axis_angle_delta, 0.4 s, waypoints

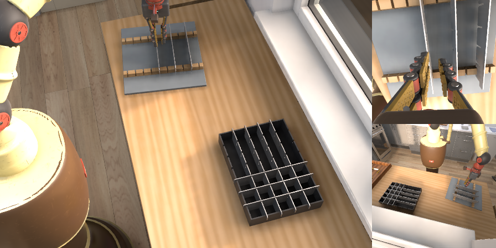R 599 388 118, 0 -1 -100, 95 -32 0, 16. Base. Camera 274 -799 1284, 19 55 -81, 93 -37 -3

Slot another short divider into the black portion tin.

position: -0.6 2.6 -1.5; rotation: 0.09 0.05 1.00 3.7
base: 0.0 0.0 0.0
